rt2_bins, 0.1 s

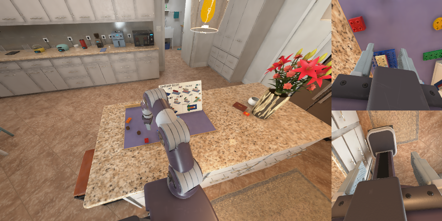R 329 -114 1221, 0 0 -100, 0 -100 0, 94. L -31 637 1035, 1 0 -100, 39 92 0, 51. Base. Head 76 45. Camera -41 82 1743, 17 69 -71, 97 -24 0

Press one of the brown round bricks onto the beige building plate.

0 128 128 128 128 128 128 0 109 131 127 128 128 116 118 128 128 128 128 128
